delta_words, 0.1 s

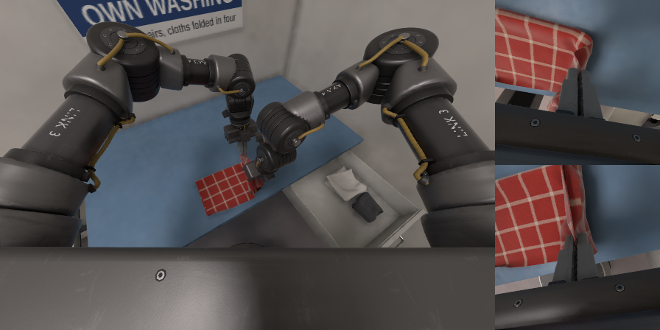R 27 514 291, -20 94 26, 89 6 46, 3. L -18 514 390, 5 97 -24, 90 6 43, 3. Base. Head 0 57. Camera 1414, 0 84 54, 100 0 0

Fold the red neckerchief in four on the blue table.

R left 43 up 10 near 23 tipnear 4 open 3 L left 45 up 11 near 20 tipnear 3 ccw 1 open 2 B500500500
